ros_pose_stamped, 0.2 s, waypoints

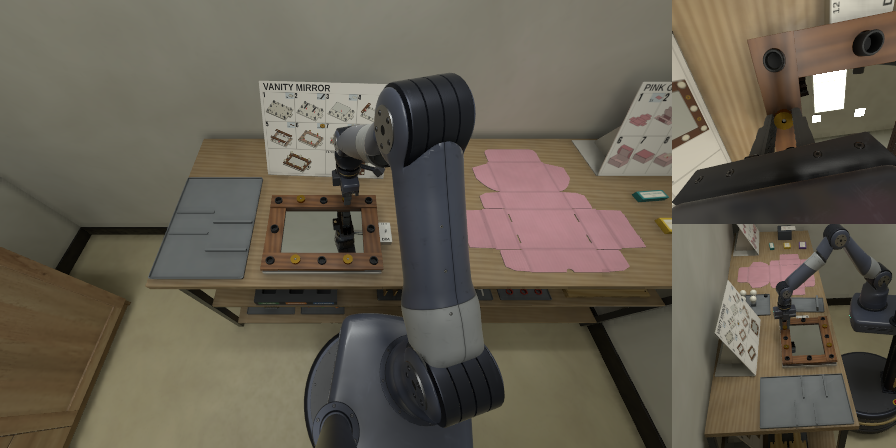R 514 235 860, 0 1 -100, -95 -32 0, 25. Base. Camera 9 168 1515, 52 10 -85, 20 -98 0
pose: {position: {x: 0.5145, y: 0.2350, z: 0.8602}, orientation: {x: -0.814, y: 0.581, z: 0.002, w: 0.003}}
gripper: {position: 0.0251}
base: {forward: 0.0000, left: 0.0000, turn_left: 0.000}

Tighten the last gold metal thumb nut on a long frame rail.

pose: {position: {x: 0.5155, y: 0.2350, z: 0.8594}, orientation: {x: -0.639, y: 0.769, z: 0.004, w: -0.001}}
gripper: {position: 0.0171}
base: {forward: 0.0001, left: -0.0002, turn_left: 0.000}
